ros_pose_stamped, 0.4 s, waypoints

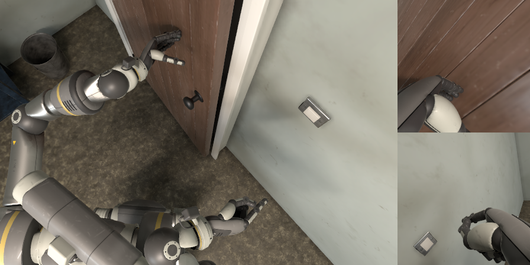R 268 -373 1422, 84 -31 -45, -40 -91 -12, 0, tips 28 66 79, 24 89 104, 4 34 53, -9 31 50, -18 32 46. L 648 -202 1348, 18 -98 -11, -97 -19 16, 81, tips 13 10 103, 18 -89 104, 3 -90 105, -10 -90 102, -24 -88 86. Camera 219 -284 2088, 26 2 -97, 7 -100 0
right_pose: {position: {x: 0.2682, y: -0.3728, z: 1.4217}, orientation: {x: 0.827, y: -0.207, z: 0.519, w: 0.055}}
right_gripper: {position: 0.0000}
right_thumb: {thumb_x: 0.0278, thumb_y: 0.0656, thumb_z: 0.0794}
right_index: {index_x: 0.0238, index_y: 0.0894, index_z: 0.1041}
right_middle: {middle_x: 0.0042, middle_y: 0.0339, middle_z: 0.0534}
right_ring: {ring_x: -0.0086, ring_y: 0.0312, ring_z: 0.0496}
right_little: {little_x: -0.0183, little_y: 0.0318, little_z: 0.0461}
left_pose: {position: {x: 0.6478, y: -0.2021, z: 1.3483}, orientation: {x: 0.607, y: -0.431, z: 0.477, w: 0.467}}
left_gripper: {position: 0.0806}
left_thumb: {thumb_x: 0.0127, thumb_y: 0.0105, thumb_z: 0.1033}
left_index: {index_x: 0.0176, index_y: -0.0894, index_z: 0.1041}
left_middle: {middle_x: 0.0033, middle_y: -0.0897, middle_z: 0.1052}
left_ring: {ring_x: -0.0105, ring_y: -0.0901, ring_z: 0.1021}
left_little: {little_x: -0.0236, little_y: -0.0879, little_z: 0.0857}

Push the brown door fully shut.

right_pose: {position: {x: 0.2680, y: -0.3724, z: 1.4219}, orientation: {x: 0.827, y: -0.207, z: 0.519, w: 0.055}}
right_thumb: {thumb_x: 0.0282, thumb_y: 0.0653, thumb_z: 0.0803}
right_index: {index_x: 0.0242, index_y: 0.0928, index_z: 0.1020}
right_middle: {middle_x: 0.0042, middle_y: 0.0339, middle_z: 0.0533}
right_ring: {ring_x: -0.0087, ring_y: 0.0314, ring_z: 0.0499}
right_little: {little_x: -0.0180, little_y: 0.0318, little_z: 0.0460}
left_pose: {position: {x: 0.6766, y: -0.2353, z: 1.3470}, orientation: {x: 0.598, y: -0.433, z: 0.488, w: 0.466}}
left_index: {index_x: 0.0177, index_y: -0.0891, index_z: 0.1042}
left_middle: {middle_x: 0.0034, middle_y: -0.0896, middle_z: 0.1052}
